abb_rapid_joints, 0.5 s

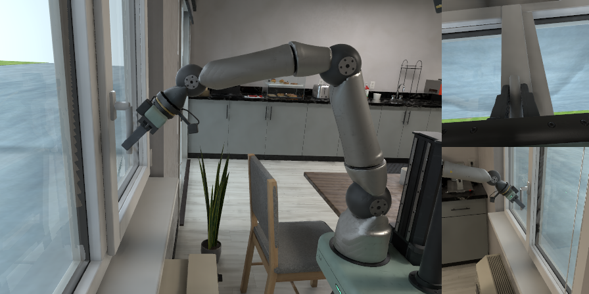R joints -2 15 -2 89 -1 32 1, 689 6 1225, 69 -1 -72, 0 100 -1, 17. Torso joints 530. Camera 513 805 1447, -7 -96 -27, -100 6 4
MoveAbsJ [-2.1,15.2,-1.6,88.8,-0.8,32.1,1.3], vmax, fine, tool0;
g_MoveTo 16.7;
Set_torso [530.0];

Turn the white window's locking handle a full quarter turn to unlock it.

MoveAbsJ [-11.8,15.7,-10.9,89.0,-24.9,33.3,9.6], vmax, fine, tool0;
g_MoveTo 0.3;
